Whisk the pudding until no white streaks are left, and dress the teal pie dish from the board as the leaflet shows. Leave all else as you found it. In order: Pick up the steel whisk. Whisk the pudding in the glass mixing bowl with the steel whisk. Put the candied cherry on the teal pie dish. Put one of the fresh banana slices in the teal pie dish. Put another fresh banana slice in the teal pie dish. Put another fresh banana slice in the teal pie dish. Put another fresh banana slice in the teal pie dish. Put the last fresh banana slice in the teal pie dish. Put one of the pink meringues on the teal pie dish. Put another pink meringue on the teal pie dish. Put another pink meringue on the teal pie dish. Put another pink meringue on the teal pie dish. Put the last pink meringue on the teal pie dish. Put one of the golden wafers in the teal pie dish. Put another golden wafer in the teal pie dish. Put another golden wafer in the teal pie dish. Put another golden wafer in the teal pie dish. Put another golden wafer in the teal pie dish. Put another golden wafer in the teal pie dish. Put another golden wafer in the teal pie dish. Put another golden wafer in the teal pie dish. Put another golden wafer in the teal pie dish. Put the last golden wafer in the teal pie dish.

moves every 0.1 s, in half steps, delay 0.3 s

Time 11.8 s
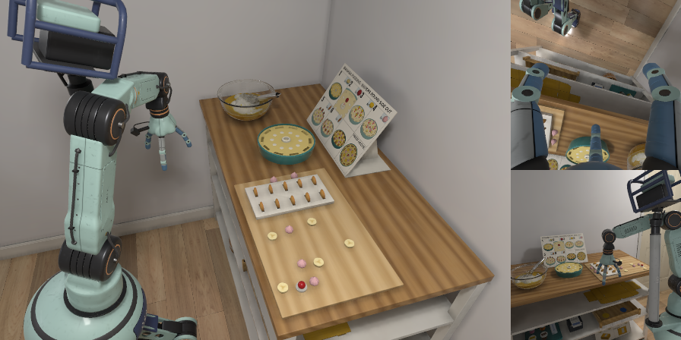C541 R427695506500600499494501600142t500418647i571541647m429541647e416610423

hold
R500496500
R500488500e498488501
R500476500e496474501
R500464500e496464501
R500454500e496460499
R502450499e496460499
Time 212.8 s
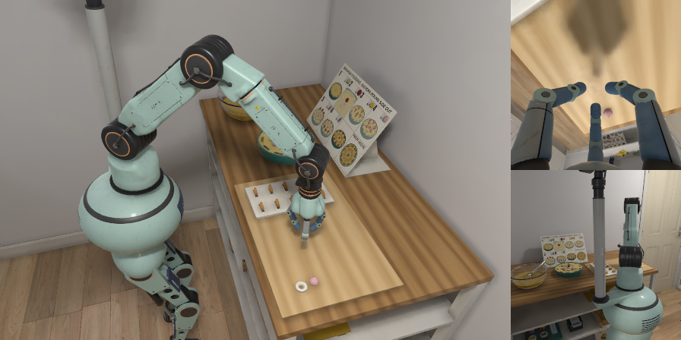C541 R537712428500600501578501437035t500475646i522512646m478512647e475595456

R508534432497502499500
R505524461498502501500
R501512483
R501506496
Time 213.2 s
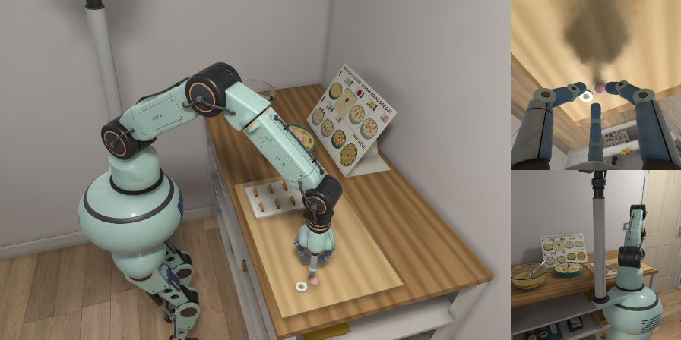C541 R540717404500600501576501435035t500475646i522512646m478512647e479606442

hold
R501500502
R501500502
R502510506
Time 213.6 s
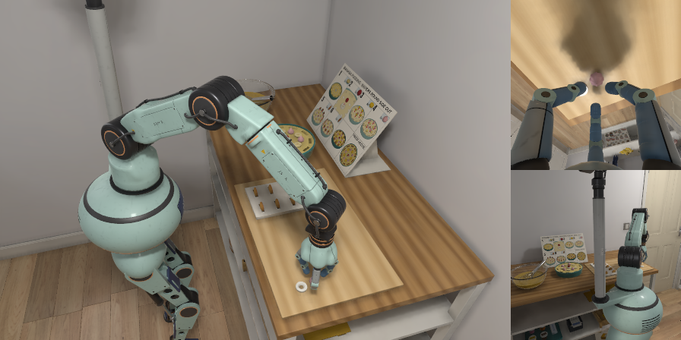C541 R541721399500600500575501434035t500475646i522512646m478512647e480611439

R502520508
R505530509
R505536511499500498500
R504528507
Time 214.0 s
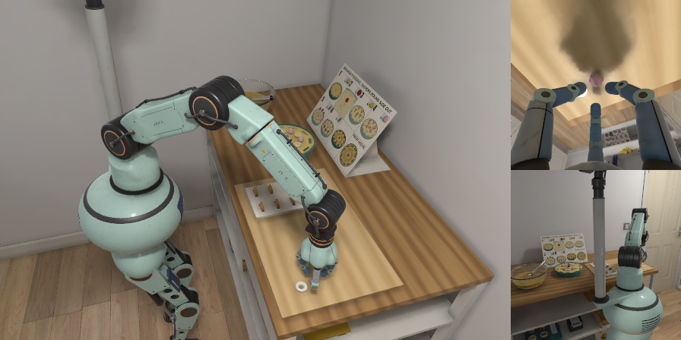C541 R541722400500600500575500434035t500475646i522512646m478512647e481611439

R501516502
R500508500
hold
hold
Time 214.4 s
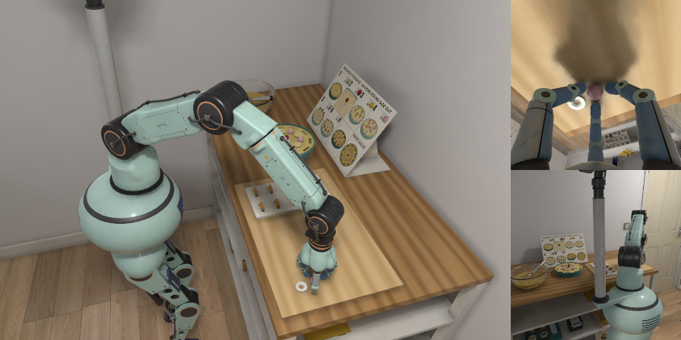C541 R542728401500600500575500434035t500475646i522512646m478512647e483614439

Rt500511500i490494500m510494500
hold
Rt500506500i495498500m506497500
Rt500502498i495498497m505498497
Ri495497496m506497496
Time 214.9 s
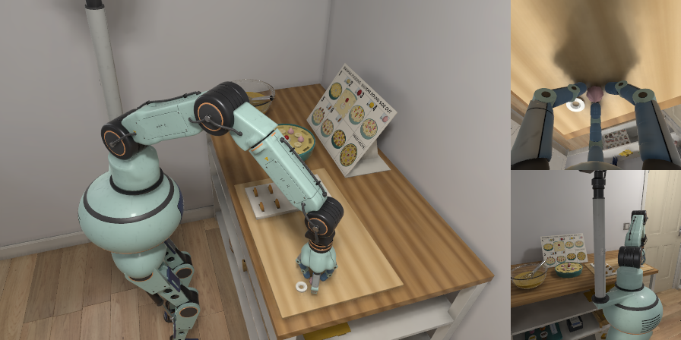C541 R542729401501600500575499434031t500477646i520511647m479512647e483614439

hold
Rm505498498
Ri495498498
R500500500
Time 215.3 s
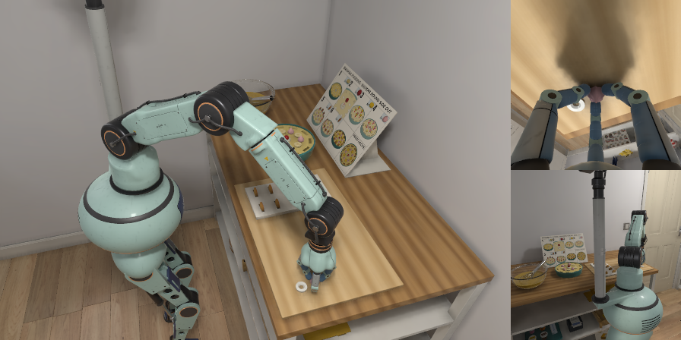C541 R542729401501600500575499434022t500482646i516509646m483509647e483614439

R500496500
R500488500
R500472506
R498454515500502500500
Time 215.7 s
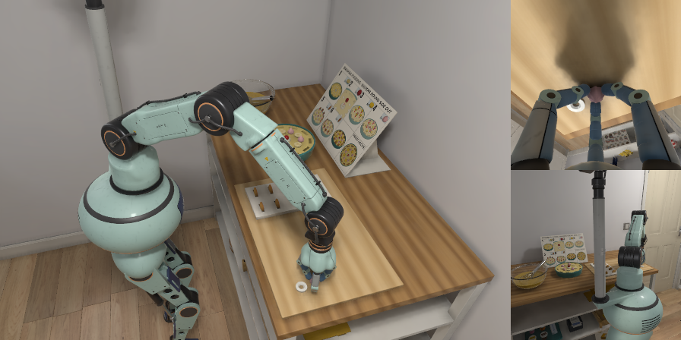C541 R542729401500600500575499434022t500481646i516509646m483509646e483614439

R499442536500504500500
R499440563501508502500
R500446588501512502500
R500462607500512500500
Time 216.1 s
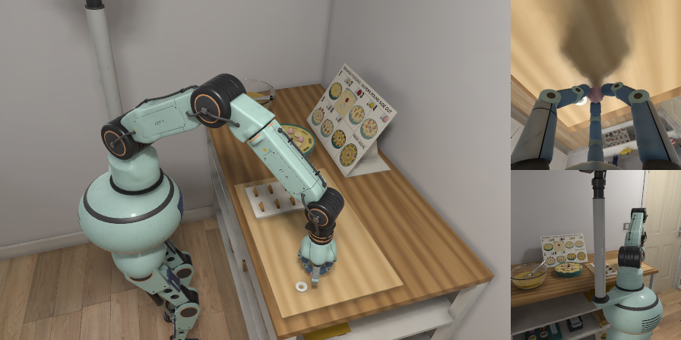C541 R542721404501600500574499433022t500481646i516509646m483509646e481610441

R498476616502512499500
R498484622502514499500
R498490622503516501500
R500494621503514501500
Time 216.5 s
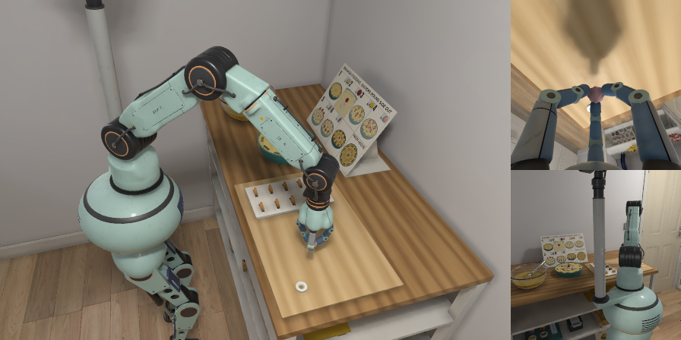C541 R541711424501600499569499427022t500481646i516509646m483509646e477598452

R500496621501514502500
R498496622500514500500
R498496622502514499500
R498496622502514499500
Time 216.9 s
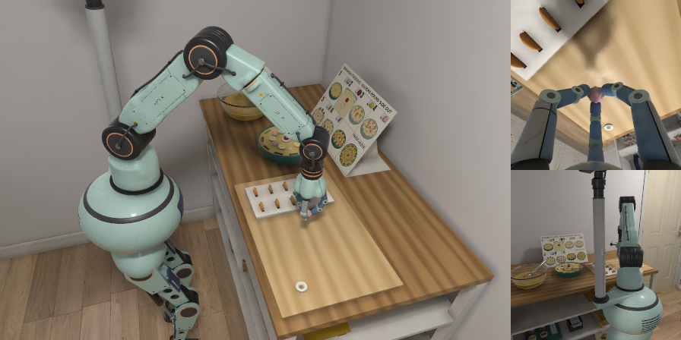C541 R541709451500600499560499420022t500481646i516509646m483509646e475592466

R498498622503514501500
R500496621503514501500
R500496623502514499500m504497498
R498498622502514499500
